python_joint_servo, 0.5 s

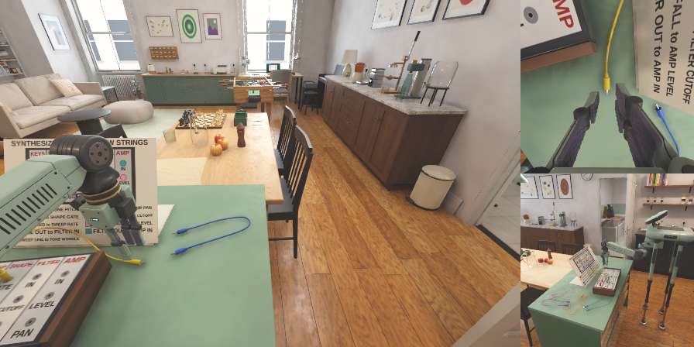R joints -91 104 77 98 72 100 -92, 609 308 74, 0 -3 -100, 99 -15 0, 24. Torso joints 586. Base. Head -1 31. Camera 246 -2 489, 86 -2 -51, -2 -100 0
arm.servo_j([-1.580, 1.809, 1.352, 1.715, 1.265, 1.745, -1.610])
arm.gripper.move(0.024)
torso.move(0.586)
base.move(0.000, 0.000, 0.000)
head.move(-0.023, 0.541)

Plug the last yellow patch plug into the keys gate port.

arm.servo_j([-1.591, 1.749, 1.430, 1.718, 1.337, 1.681, -1.608])
